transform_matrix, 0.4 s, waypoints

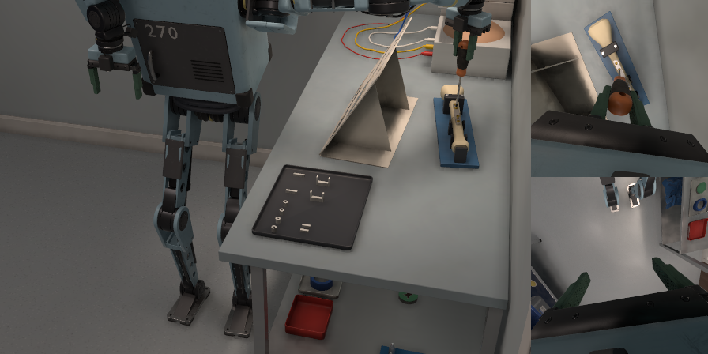R 278 -111 203, 0 0 -100, 0 100 0, 110. L -108 740 235, -1 0 -100, 51 86 0, 31. Base. Camera 1792 782 1060, -79 -26 -55, -29 96 -2
right matrix: -1.000 0.000 0.001 0.278 0.000 1.000 0.001 -0.111 -0.001 0.001 -1.000 0.203; gripper: 0.110
left matrix: -0.860 0.511 -0.009 -0.108 0.511 0.860 0.001 0.740 0.009 -0.004 -1.000 0.235; gripper: 0.031
base: 0.000 0.000 0.000

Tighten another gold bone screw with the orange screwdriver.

left matrix: -0.145 0.989 -0.008 -0.109 0.989 0.145 -0.003 0.738 -0.002 -0.008 -1.000 0.233; gripper: 0.022
